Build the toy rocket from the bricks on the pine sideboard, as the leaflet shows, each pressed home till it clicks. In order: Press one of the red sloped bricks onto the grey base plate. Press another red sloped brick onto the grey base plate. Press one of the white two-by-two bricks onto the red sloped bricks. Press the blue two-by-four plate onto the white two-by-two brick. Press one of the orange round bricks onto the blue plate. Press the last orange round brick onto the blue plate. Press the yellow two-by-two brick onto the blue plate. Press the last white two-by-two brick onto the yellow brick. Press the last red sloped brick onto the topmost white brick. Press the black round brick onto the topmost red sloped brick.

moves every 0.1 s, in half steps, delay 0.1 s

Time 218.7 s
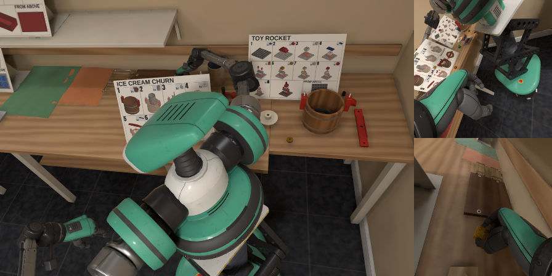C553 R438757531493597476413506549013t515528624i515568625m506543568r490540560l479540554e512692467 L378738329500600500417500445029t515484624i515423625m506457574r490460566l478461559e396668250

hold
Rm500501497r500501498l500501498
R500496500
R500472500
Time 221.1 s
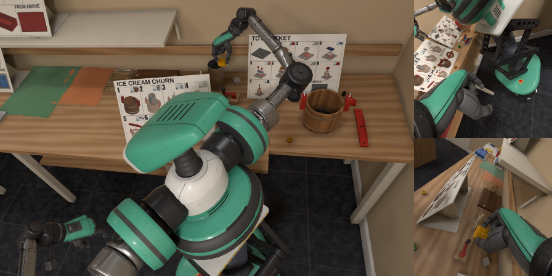C553 R492705510498598482403503526014t515528624i515568625m506545562r490542556l478541551e557683448 L378738329500600500417500445029t515484624i515423625m506457574r490460566l478461559e396668250

hold
R498498499
R496498500
R494498500 B499499499
R492500499 B498498499
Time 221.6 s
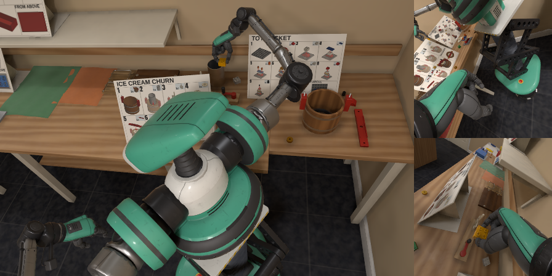C553 R492705510498598482403503526014t515528624i515568625m506545562r490542556l478541551e557683448 L378738329500600500417500445029t515484624i515423625m506457574r490460566l478461559e396668250

R490500498500498500500t503537484r500501500 B497497499
R489500500 B497496498
R486500499 B497495497
R483500500 B496495497
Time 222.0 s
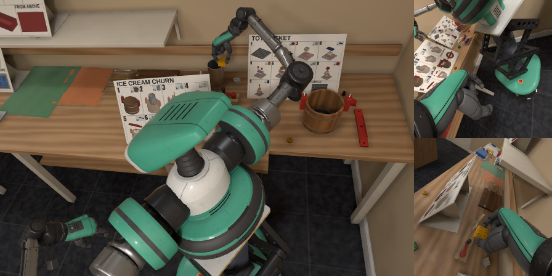C553 R492705510499598482403503525014t515528624i515568625m506545562r490543556l478541551e558683449 L379738329500600500416500445029t515484624i515423625m506457574r490460566l478461559e397668250

R477500498 B495495498
R475498497502498501500 B495494497
R474498494 B495493496
R473500498500498500500 B494492496
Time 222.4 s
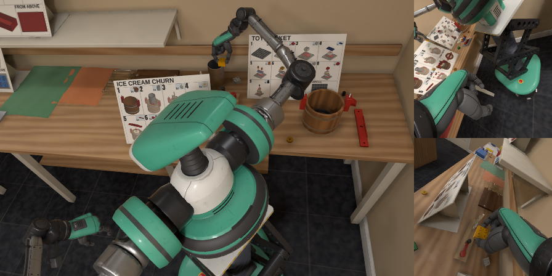C553 R491705510499598482403503525014t514528624i515568625m506545562r490543556l478541551e560683450 L382738331500600500416500446029t515484624i515423625m506457574r490460566l478461559e399668252

R470502499 B493492496
R469500497500498500500 B493491496
R465498495 B493491495
R463498496500498500500 B492490495
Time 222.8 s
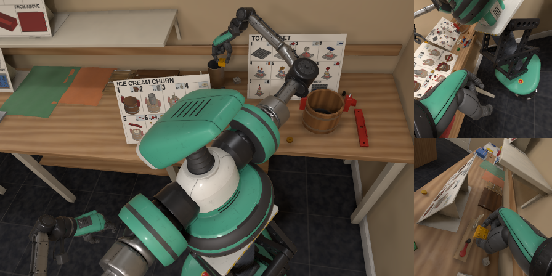C553 R492705510499598482403503525014t514528624i515568625m506545562r490543556l478541551e563682451 L386738333500600500415500447029t515484624i515423625m506457574r490460566l478461559e402668253

R460500497500498500500 B491490494
R461500496500498500500 B491489494
R459498495502498501500 B491488494
R457498496502498501500 B490488494
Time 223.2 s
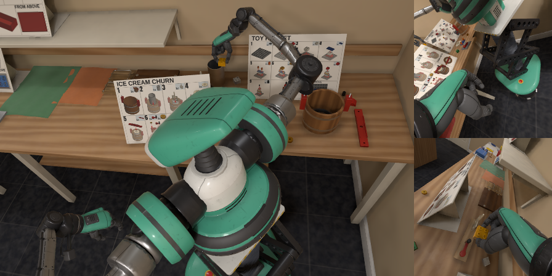C553 R492705510499598482403504525014t514528624i515568625m506545562r490543556l478541551e567681454 L391738335500600500415500448029t515484624i515423625m506457574r490460566l478461559e406668255

R454500497500498500500 B490488494
R453500495500498500500 B490488493
R451498494500496500500e476494517 B490487493
R450500496e477488515 B489487493
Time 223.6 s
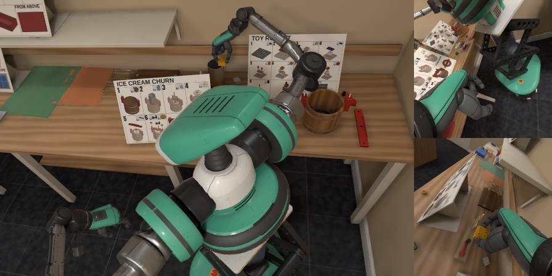C553 R492705511499598483403503526014t514528624i515568625m506545562r490543556l478541551e570680456 L397738338500600500414500450029t515484624i515423625m506457574r490460566l478461559e411668258

R450500496499498502500e477488515 B489486493
R451500494499498502500e472490517 B489486493
R449500493500496500500e470492516 B489486493
R446498496 B488486493
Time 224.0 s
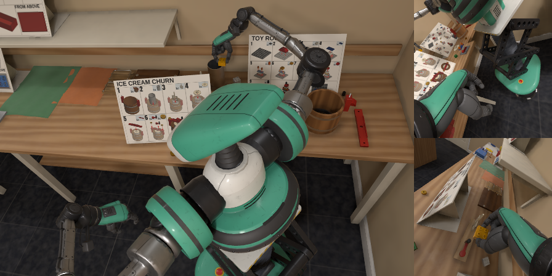C553 R492705511498598482403503526014t514528624i515568625m506545562r490543556l478541551e574678459 L404738341500600500413500451029t515484624i515423625m506457574r490460566l478461559e416668260

R446498496502498501500 B488486492
R449500493502498501500 B488486492
R449498493502496501500 B488485492
R446498494 B488485493
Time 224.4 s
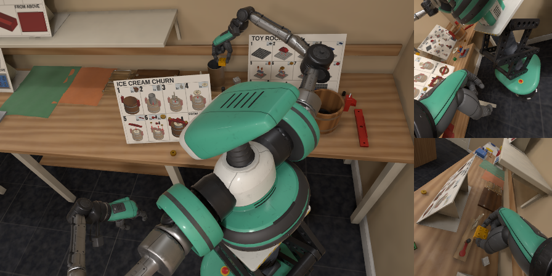C553 R492705511499598483403503526014t514528624i515568625m506545562r490543556l478541551e577677461 L411738343500600500412500453029t515484624i515423625m506457574r490460566l478461559e422668263

R446500496499498502500 B489486493
R446500494500498500500 B489486493
R445500493500496500500 B488486492
R446498494e464488510 B488486492
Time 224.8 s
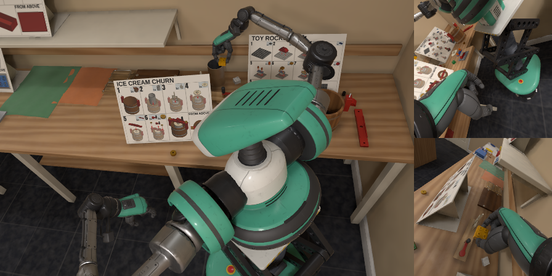C553 R492705511499598482403503526014t514528624i515568625m506545562r490543556l478541551e580676464 L419738346500600500411500455029t515484624i515423625m506457574r490460566l478461559e428668265

R450498496 B489486493
R450498496500498500500 B489486493
R450500496500496500500 B489486493
R451500494 B489487493
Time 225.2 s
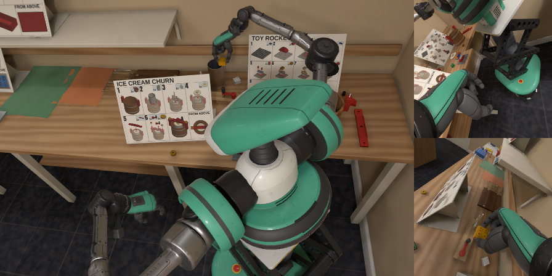C553 R492705511499598482403503526014t514528624i515568625m506545562r490543556l478541551e581674465 L426738348500600500410500457029t515484624i515423625m506457574r490460566l478461559e434669268

R451498494502498501500 B490487494
R452500496500498500500 B490487493
R453500495t505537484 B490487493
R457502496500498500500 B490488494
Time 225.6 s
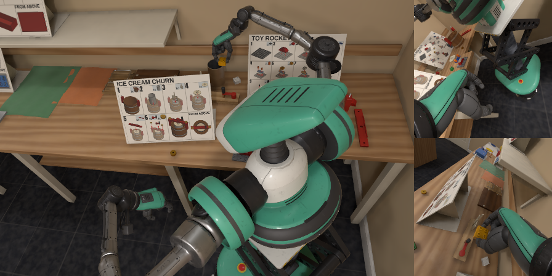C553 R492705511499598482403503526014t514528624i515568625m506545562r490543556l478541551e582673466 L433738351500600500409500459029t515484624i515423625m506457574r490460566l478461559e439669270

R459498495502498501500 B491489494
R459496495502496501500 B491489494
R461498496 B491490494
R463500496 B492490495
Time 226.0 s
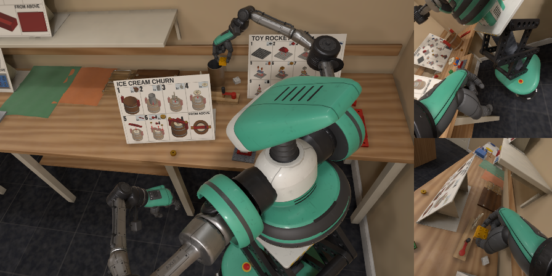C553 R492705511499598483403503526014t514528624i515568625m506545562r490543556l478541551e582673466 L439738353500600500408500460029t515484624i515423625m506457574r490460566l478461559e444669272

R467500498e468494500 B493491495
R467500496500498500500e471492497 B493491496
R469500497e474494496 B493492496
R472500495500498500500 B494492496
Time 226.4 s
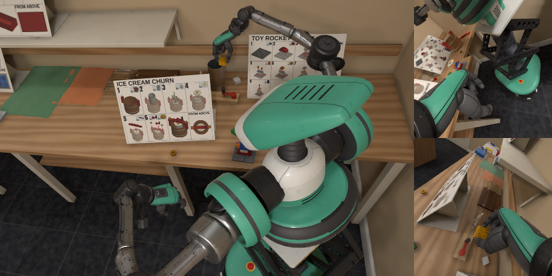C553 R492705511499598482403503526014t514528624i515568625m506545562r490543556l478541551e582672466 L444738354500600500408500462029t515484624i515423625m506457574r490460566l478461559e448668273

R475500497 B494493496
R477500499 B495494497
R478500500502498501500 B495494497
R480498496 B496495497
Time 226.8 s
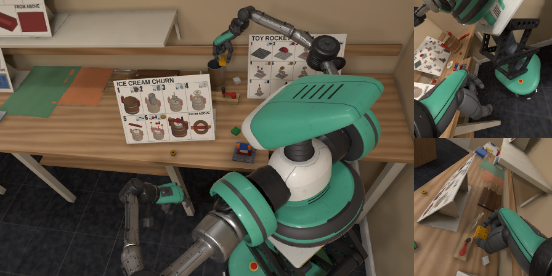C553 R493705511499598482403503526014t514528624i515568625m506545562r490543556l478541551e582671465 L448738355500600500407500463029t515484624i515423625m506457574r490460566l478461559e450668274

R486498499 B496496498
R488498498 B497497498
R488500498 B498497499
R494500500 B499498499
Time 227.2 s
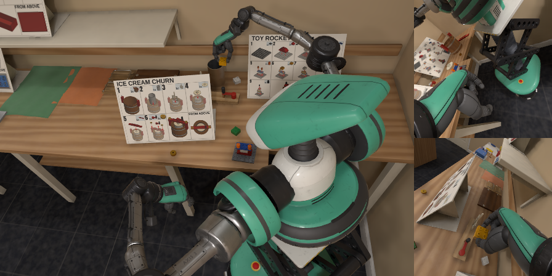C553 R493705511499599483403503525014t514528624i515568625m506545562r490543556l478541551e581671464 L451738355500600500407500463029t515484624i515423625m506457574r490460566l478461559e452668274

R496500500 B499498499
hold
hold
hold
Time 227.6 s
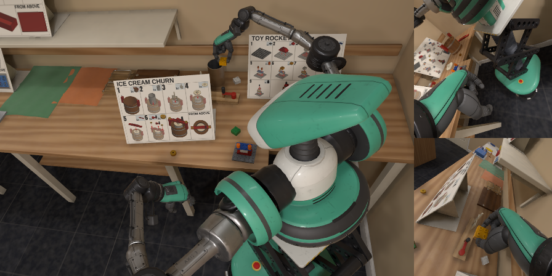C553 R493705511499599483403503526014t514528624i515568625m506545562r490543556l478541551e582671464 L452738356500600500407500464029t515484624i515423625m506457574r490460566l478461559e453668275

hold
R506498472500492500500
R512498442500482500500
R517496418497470501500
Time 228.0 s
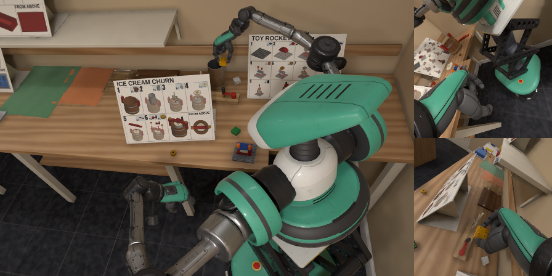C553 R493705510499599483403503524014t514528624i515568625m506545562r490543556l478541551e583671464 L451738356500600500407500464029t515484624i515423625m506457574r490460566l478461559e453668275

R519496407497462501500
R522498405498458499500e538506502
R522502410496458499500e528500500
R520506415496458499500
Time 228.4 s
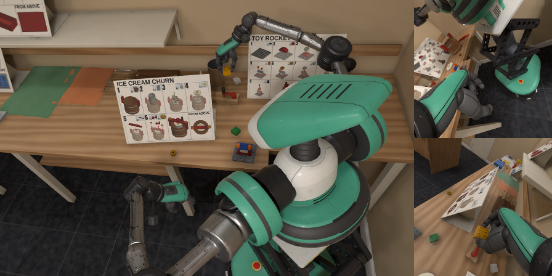C553 R497705492503599483400503501014t514528624i515568625m506545562r490543556l478541551e592673465 L452738356500600500407500464029t515484624i515423625m506457574r490460566l478461559e453668275

R519508419496458500500
R517516423496458499500t506537483
R515516429496458499500
R514518430496458499500
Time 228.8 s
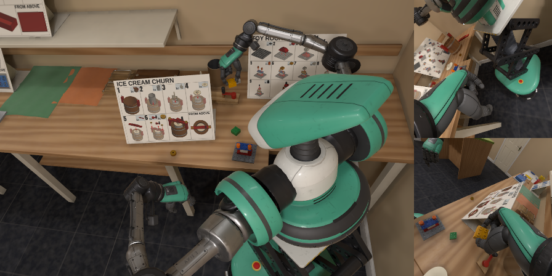C553 R501707475508598483404503472014t515528624i515568625m506545562r490543556l478541551e596675465 L452738356500600500407500464029t515484624i515423625m506457574r490460566l478461559e453668275

R514520430496460499500
R514524430496460499500e497508501
R514526430498460499500
R514528430498458499500
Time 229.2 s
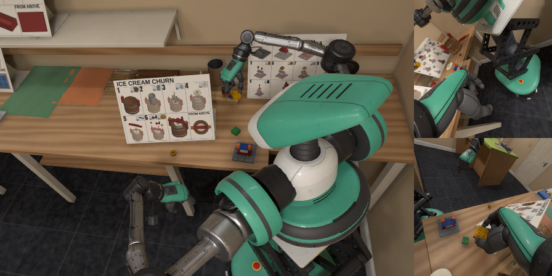C553 R504711461514598484416503446014t516528624i515568625m506545562r490543556l478541551e596677465 L452738356500600500407500464029t515484624i515423625m506457574r490460566l478461559e453668275

R515526429498458499500
R515532429497460497500
R516536431497460497500
R515548435499460497500e480516501
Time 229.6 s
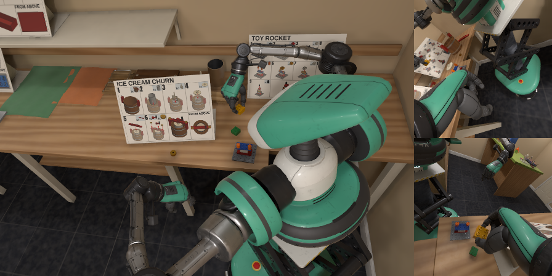C553 R507717447519598488435503424014t516528624i515568625m506545562r490543556l478541551e593680466 L452738356500600500407500464029t515484624i515423625m506457574r490460566l478461559e453668275

R514558441498460499500e477518499
R512576453498460499500e470528499
R506590468499462497500e467536498
R502594484499468497500t504536484e467538496
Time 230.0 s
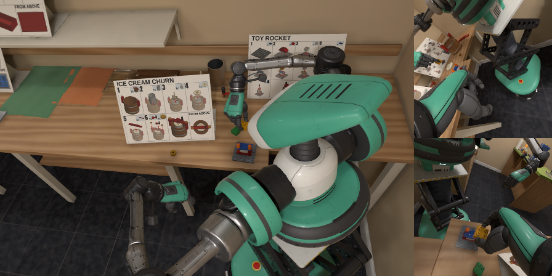C553 R510729435522597493460503409014t516528624i515568625m506545562r490543556l478541551e589684466 L452738356500600500407500464029t515484624i515423625m506457574r490460566l478461559e453668275

R500582494500476500500e472530495
R499562497500486500500e484524496
R501544498
R500520500
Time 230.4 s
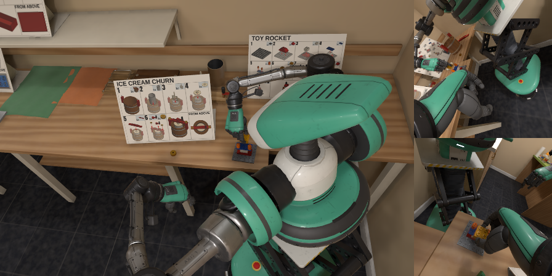C553 R510746433524597497477503403014t516528624i515568625m506545562r490543556l478541551e583691465 L452738356500600500407500464029t515484624i515423625m506457574r490460566l478461559e453668275

hold
R500500500
hold
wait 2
R498498493
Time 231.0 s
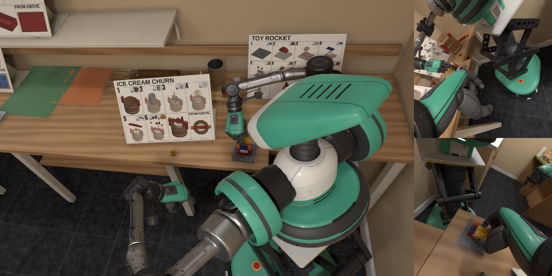C553 R510749433524597497477503403014t516528624i515568625m506545562r490543556l478541551e583692465 L452738356500600500407500464029t515484624i515423625m506457574r490460566l478461559e453668275

R497500486t503536484
R496500483500498500500
R495500485
R495500490499498502500
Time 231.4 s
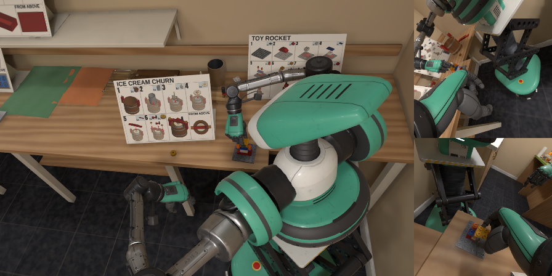C553 R510749431525597498478503403014t515528624i515568625m506545562r490543556l478541551e582693464 L452738356500600500407500464029t515484624i515423625m506457574r490460566l478461559e453668275

hold
hold
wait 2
R502500501500502500500
R503500499
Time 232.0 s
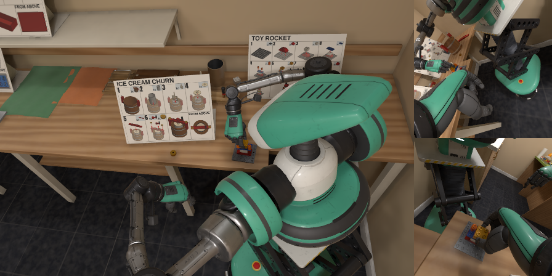C553 R509749430524597497478503402014t515528624i515568625m506545562r490543556l478541551e581693464 L452738356500600500407500464029t515484624i515423625m506457574r490460566l478461559e453668275

R503504499
R503506499
R503506503
hold
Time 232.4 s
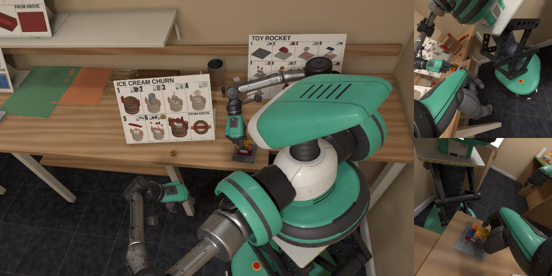C553 R510750430524597497477503403014t515528624i515568625m506545562r490543556l478541551e582693464 L452738356500600500407500464029t515484624i515423625m506457574r490460566l478461559e453668275

R499500504
R494500500
R495500496
R498500493
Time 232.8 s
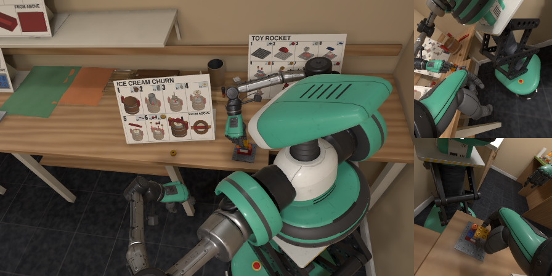C553 R509750430524597497477503403014t515528624i515568625m506545562r490543556l478541551e582693464 L452738356500600500407500464029t515484624i515423625m506457574r490460566l478461559e453668275

R504500495
R509500499
R507502503
R502502505
